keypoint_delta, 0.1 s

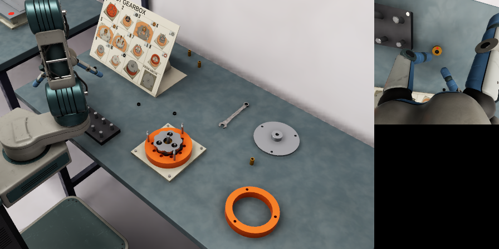R -461 1036 1226, 0 100 0, -24 0 97, 37, tips 0 -28 158, 124 0 138, 0 28 157, -124 0 138. Base. Camera 1966, 0 72 69, 100 0 0

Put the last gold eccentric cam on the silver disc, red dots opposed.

R496503493490500494510500506t500500500i499500500m500500500r501500500
